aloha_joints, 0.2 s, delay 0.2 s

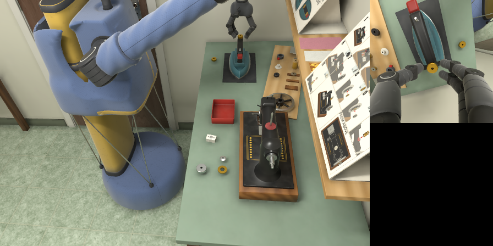R joints 122 -6 -99 95 -74 30 30, 596 293 941, 0 1 -100, -96 29 0, 37, tips 0 -30 176, 15 29 178, -15 30 178. Torso joints 480. Base. Camera 702 -1211 1801, -21 68 -70, 97 21 -9
[2.125, -0.106, -1.736, 1.657, -1.283, 0.525, 0.518, 0.25, 0.000, -0.030, 0.176, 0.015, 0.029, 0.178, -0.015, 0.030, 0.178, 0.480, 0.000, 0.000, 0.000]

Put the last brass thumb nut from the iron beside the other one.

[2.060, -0.100, -1.665, 1.647, -1.380, 0.471, 1.289, 0.25, 0.000, -0.031, 0.176, 0.015, 0.029, 0.178, -0.015, 0.030, 0.178, 0.481, 0.000, 0.000, 0.000]
